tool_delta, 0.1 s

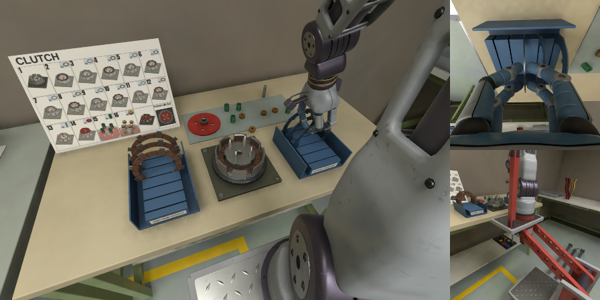R 259 384 428, 25 97 9, -32 0 95, 5, tips 18 -11 147, 18 10 147, -18 10 147, -18 -11 147. Base. Head -19 49. Camera 1373, 0 76 65, 100 0 0

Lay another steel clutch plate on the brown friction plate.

R500500500500500500495t500506500i500493500m500494500r500507500 B500500500
